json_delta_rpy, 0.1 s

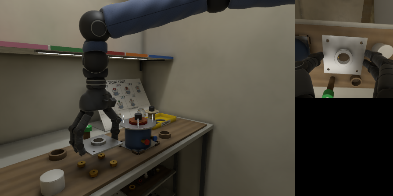R 855 12 103, 0 0 -100, 0 100 0, 110, tips 0 -67 177, 15 65 178, -15 65 178. Base. Camera 369 310 344, 66 -73 -17, -74 -67 1

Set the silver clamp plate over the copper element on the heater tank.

{"arm": {"position": {"x": 0.9, "y": -8.2, "z": 22.0}, "grip": 0.63}}
